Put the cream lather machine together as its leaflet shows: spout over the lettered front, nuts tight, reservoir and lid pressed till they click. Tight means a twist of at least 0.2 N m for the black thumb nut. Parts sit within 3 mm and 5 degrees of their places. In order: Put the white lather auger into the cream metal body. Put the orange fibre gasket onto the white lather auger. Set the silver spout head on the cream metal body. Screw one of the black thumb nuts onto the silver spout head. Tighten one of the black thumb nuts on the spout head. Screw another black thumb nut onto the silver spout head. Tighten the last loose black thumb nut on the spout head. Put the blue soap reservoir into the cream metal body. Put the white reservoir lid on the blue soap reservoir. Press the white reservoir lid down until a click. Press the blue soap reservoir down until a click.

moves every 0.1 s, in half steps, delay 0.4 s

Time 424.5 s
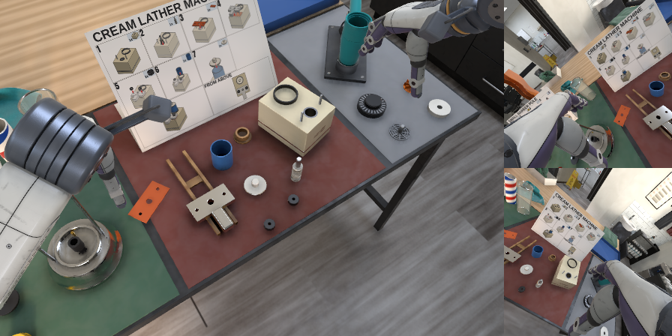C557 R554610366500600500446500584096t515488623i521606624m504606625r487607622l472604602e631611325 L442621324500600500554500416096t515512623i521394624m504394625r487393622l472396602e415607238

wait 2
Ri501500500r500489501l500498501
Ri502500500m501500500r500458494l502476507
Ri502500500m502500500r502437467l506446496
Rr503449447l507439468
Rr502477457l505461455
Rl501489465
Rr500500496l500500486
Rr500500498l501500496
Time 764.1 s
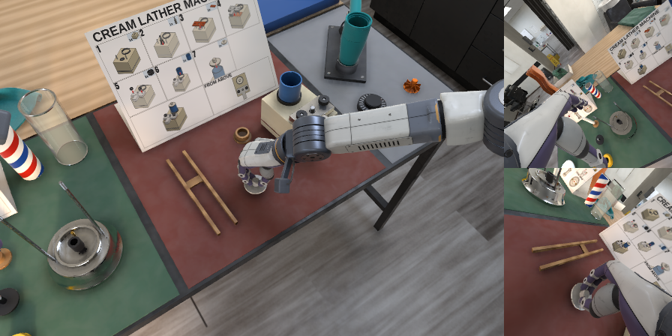C557 R500689361500600500408500539010t515534625i524558625m506559626r490540561l479540555e597609339 L420597298500600500554500416096t515512623i521394624m504394625r487393622l472396602e405595214

R509426524
R509428527
R511434532r499501499l500501499
R514440540e509478495
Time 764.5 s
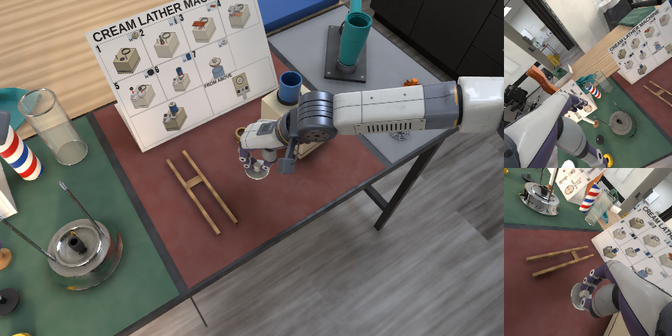C557 R501675363500600500408500539010t516534625i524559625m507559626r490541558l479540553e600603338 L420596298500600500554500416096t515512623i521394624m504394625r487393622l472396602e405595214

R521450550
R526458557
R528464562
R526466566
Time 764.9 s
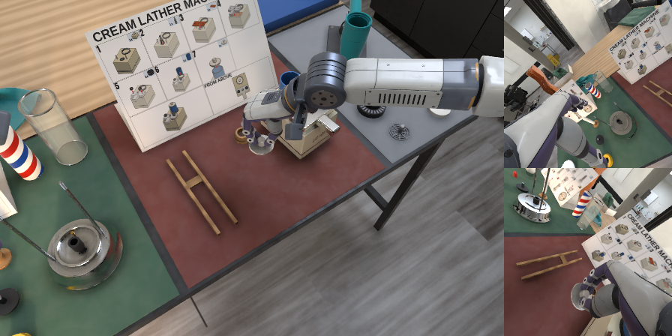C557 R503659369500600500408500539010t515534625i524558625m507559626r490542556l478542551e603598338 L420596298500600500554500416096t515512623i521394624m504394625r487393622l472396602e405595214

R524468567
R522472566t500516495m499490495r500501499
R525478568t500515495e480498504
R528486567t500516495
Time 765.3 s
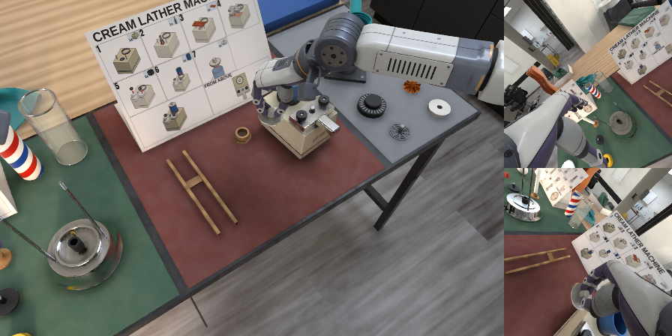C557 R509650382500600500408500539010t515534625i524558625m507559626r490542556l478542551e604596337 L420596298500600500554500416096t515512623i521394624m504394625r487393622l472396602e405595214

R531496566t501518494i498493498m499489495
R532506564t501520493i498492497m499488494
R524514551t501521493i498491497
R518520537
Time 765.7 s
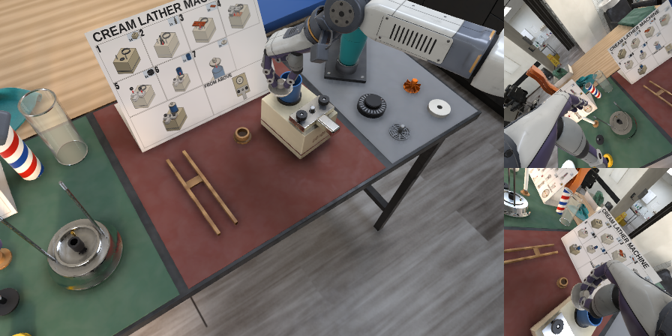C557 R514645397500600500408500539010t515534625i524558625m506558626r490543556l478542551e601596338 L420597298500600500554500416096t515512623i521394624m504394625r487393622l472396602e405595214

R509522518
R504522506t500514495i499494498m500490495
R500514500
hold
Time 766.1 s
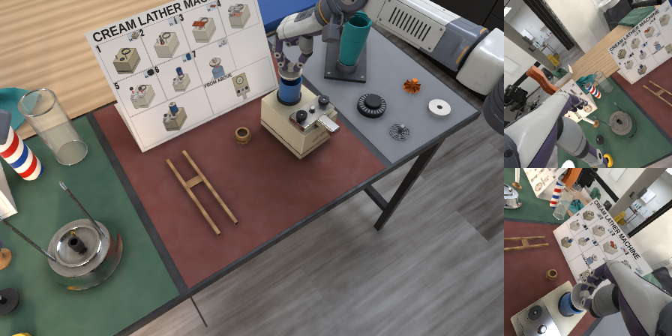C557 R520647409500600500408500539009t515534625i523558625m506558626r490543556l478542551e595599339 L420596298500600500554500416096t515512623i521394624m504394625r487393622l472396602e406595214

Rt500515495
hold
hold
R501500498504500502500
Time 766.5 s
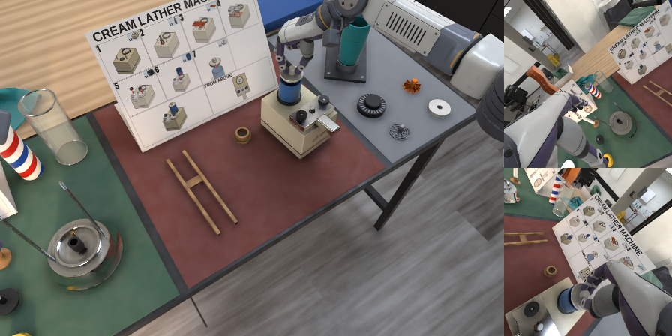C557 R521650411500600500408500539010t515534625i523558625m506558626r490543556l478542551e594601339 L420596298500600500554500416096t515512623i521394624m504394625r487393622l472396602e406595214

R500502496505500503500
hold
R501502498
R498504499
R498504499e504494497
R498504499
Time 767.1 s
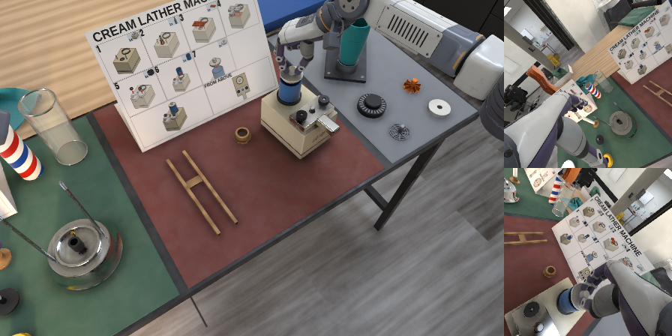C557 R520650410499600502408499539010t515533625i523558625m507558625r490543556l478542551e596601339 L420596298500600500554500416096t515512623i521394624m504394625r487393622l472396602e405595214

R501504498
R501506498
R500504500
R500504500
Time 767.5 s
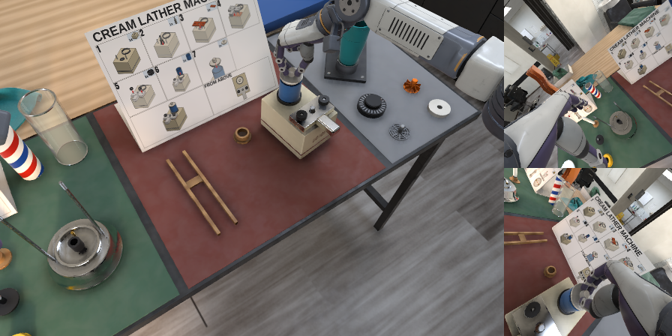C557 R520651410499600503408498539010t515533625i523558625m507558625r490543556l478542551e596601339 L420597298500600500554500416096t515512623i521394624m504394625r487393622l472396602e406595214

R500504500
R498504499t500516495
R498504499t500518494m499489495
Rt500520493i499493497m499488494
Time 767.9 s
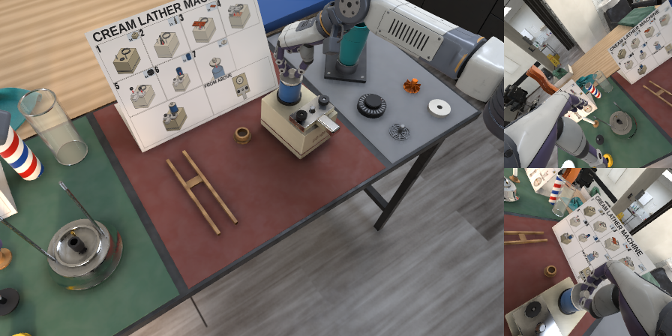C557 R520652410499600503408498539010t515533625i523558625m507558625r490543556l478542551e596602339 L420596298500600500554500416096t515512623i521394624m504394625r487393622l472396602e405595214

Rt501521492
Rt501521493m499487494
hold
hold
